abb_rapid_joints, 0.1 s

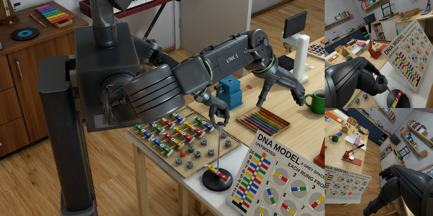R joints -7 126 25 120 102 -57 48, 461 -275 607, 0 0 -100, 100 0 0, 81, tips 13 -10 103, 18 89 104, 3 89 105, -11 90 102, -24 88 86. L joints 35 44 -67 129 16 -74 85, 422 70 277, 1 -31 -95, -100 -5 0, 12, tips 14 -22 105, 13 -54 105, 5 -38 52, -8 -35 47, -18 -35 43. Torso joints 900. Base. Camera 28 -1148 1266, 12 80 -58, 98 -18 -4
T_ROB_R: MoveAbsJ [-6.9,126.3,24.7,120.2,102.0,-56.6,47.8], vmax, fine, tool0;
T_ROB_R: g_MoveTo 80.6;
T_ROB_R: Set_thumb [12.6,-10.3,103.3];
T_ROB_R: Set_index [17.7,89.0,104.3];
T_ROB_R: Set_middle [3.3,89.5,105.3];
T_ROB_R: Set_ring [-10.5,89.9,102.2];
T_ROB_R: Set_little [-23.7,87.8,85.8];
T_ROB_L: MoveAbsJ [35.3,44.2,-67.1,128.9,16.2,-74.3,85.2], vmax, fine, tool0;
T_ROB_L: g_MoveTo 11.9;
T_ROB_L: Set_thumb [13.8,-21.6,104.6];
T_ROB_L: Set_index [13.2,-54.2,105.1];
T_ROB_L: Set_middle [5.3,-38.0,52.3];
T_ROB_L: Set_ring [-8.2,-35.3,47.2];
T_ROB_L: Set_little [-18.5,-35.4,42.9];
Set_torso [899.9];
Set_base [0.0,0.0,0.0];

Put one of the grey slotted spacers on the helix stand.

T_ROB_L: MoveAbsJ [35.1,44.2,-67.2,128.5,15.9,-73.8,85.2], vmax, fine, tool0;
T_ROB_L: g_MoveTo 0.0;
T_ROB_L: Set_thumb [14.1,-34.0,101.5];
T_ROB_L: Set_index [14.7,-43.7,101.8];
T_ROB_L: Set_middle [5.3,-38.1,52.2];
T_ROB_L: Set_ring [-8.2,-35.4,47.0];
T_ROB_L: Set_little [-18.1,-35.0,42.9];
Set_base [0.0,-0.1,0.0];
